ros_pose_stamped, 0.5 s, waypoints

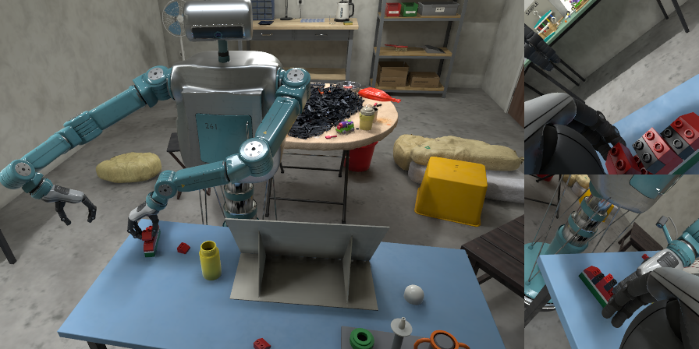R 461 -398 164, 0 0 -100, -46 89 0, 47, tips 15 16 124, 24 78 125, 7 78 125. L 403 -214 79, -1 1 -100, -26 97 1, 26, tips 16 -25 124, 25 -66 126, 6 -66 125. Base. Camera 1250 351 859, -84 -17 -52, -18 98 -3
right_pose: {position: {x: 0.4607, y: -0.3982, z: 0.1642}, orientation: {x: -0.238, y: 0.971, z: 0.001, w: 0.002}}
right_gripper: {position: 0.0474}
right_thumb: {thumb_x: 0.0152, thumb_y: 0.0155, thumb_z: 0.1241}
right_index: {index_x: 0.0239, index_y: 0.0779, index_z: 0.1251}
right_middle: {middle_x: 0.0069, middle_y: 0.0779, middle_z: 0.1254}
left_pose: {position: {x: 0.4031, y: -0.2142, z: 0.0789}, orientation: {x: 0.131, y: -0.991, z: -0.004, w: 0.004}}
left_gripper: {position: 0.0260}
left_thumb: {thumb_x: 0.0158, thumb_y: -0.0253, thumb_z: 0.1245}
left_index: {index_x: 0.0247, index_y: -0.0662, index_z: 0.1259}
left_middle: {middle_x: 0.0063, middle_y: -0.0664, middle_z: 0.1253}
base: {forward: 0.0000, left: 0.0000, turn_left: 0.000}

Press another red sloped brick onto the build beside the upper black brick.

right_pose: {position: {x: 0.4608, y: -0.3979, z: 0.1641}, orientation: {x: -0.238, y: 0.971, z: 0.001, w: 0.002}}
right_gripper: {position: 0.0473}
right_thumb: {thumb_x: 0.0151, thumb_y: 0.0156, thumb_z: 0.1241}
right_middle: {middle_x: 0.0069, middle_y: 0.0778, middle_z: 0.1254}
left_pose: {position: {x: 0.4004, y: -0.2152, z: 0.0650}, orientation: {x: 0.126, y: -0.992, z: -0.002, w: 0.006}}
left_gripper: {position: 0.0112}
left_thumb: {thumb_x: 0.0181, thumb_y: -0.0463, thumb_z: 0.1184}
left_index: {index_x: 0.0228, index_y: -0.0541, index_z: 0.1226}
left_middle: {middle_x: 0.0061, middle_y: -0.0562, middle_z: 0.1212}
base: {forward: 0.0000, left: -0.0002, turn_left: 0.000}
